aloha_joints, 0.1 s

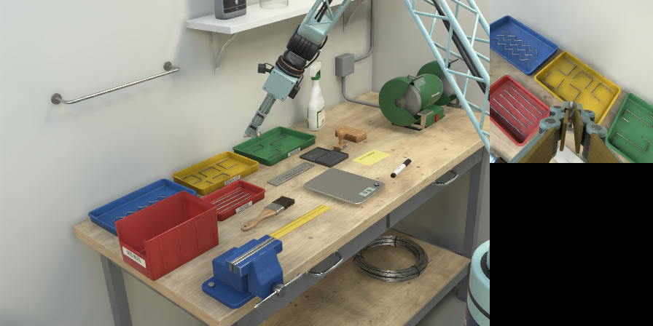R joints 56 36 99 50 27 95, 639 -703 196, 52 -15 -84, -23 -97 3, 8. Torso joints 161. Base. Camera 549 1041 873, 6 -91 -42, -100 -4 -7
[0.983, 0.637, 1.729, 0.864, 0.474, 1.658, 0.05, 0.161, 0.000, 0.000, 0.000]

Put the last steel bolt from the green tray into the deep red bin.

[0.937, 0.627, 1.744, 0.843, 0.525, 1.628, 0.00, 0.161, 0.000, 0.000, 0.000]
